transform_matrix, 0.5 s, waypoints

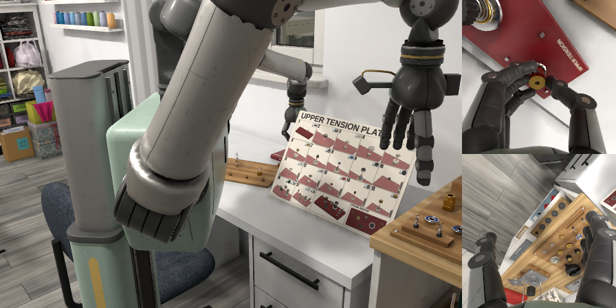R 467 -131 376, 0 0 -100, 0 100 0, 126, tips 0 -75 145, 23 74 147, 0 74 147, -23 74 147. L 319 810 74, 0 0 -100, -100 1 0, 20, tips 0 17 144, 23 -12 145, 0 -20 147, -23 -11 145. Base. Camera 260 -788 629, -12 93 -35, 99 11 -4
right matrix: -1.000 0.000 -0.002 0.467 0.000 1.000 -0.002 -0.131 0.002 -0.002 -1.000 0.376; gripper: 0.126; thumb: 0.000 -0.075 0.145; index: 0.023 0.074 0.147; middle: 0.000 0.074 0.147; ring: -0.023 0.074 0.147
left matrix: -0.009 -1.000 0.000 0.319 -1.000 0.009 -0.003 0.810 0.003 0.000 -1.000 0.074; gripper: 0.020; thumb: 0.000 0.017 0.144; index: 0.023 -0.012 0.145; middle: 0.000 -0.020 0.147; ring: -0.023 -0.011 0.145
base: 0.000 0.000 0.000

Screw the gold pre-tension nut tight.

right matrix: -1.000 0.000 -0.001 0.467 0.000 1.000 -0.001 -0.131 0.001 -0.001 -1.000 0.376
left matrix: -0.771 -0.637 -0.005 0.319 -0.637 0.771 -0.003 0.810 0.006 0.001 -1.000 0.073; gripper: 0.005; thumb: 0.000 0.016 0.144; index: 0.023 -0.014 0.145; middle: 0.000 -0.015 0.145; ring: -0.023 -0.014 0.146
